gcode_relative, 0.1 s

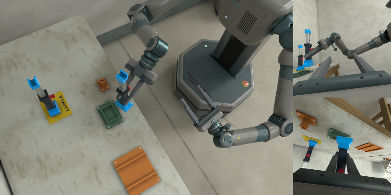R 817 -27 886, 83 18 -53, -21 98 1, 30. L 557 126 844, 1 -94 35, -100 -1 1, 90. Base. Camera 1059 330 1914, -29 -27 -92, -77 64 6

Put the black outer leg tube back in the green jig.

T1 G91 G1 X12.7 Y-3.0 Z1.0 A0.1 B0.4 C-4.0 S0.0
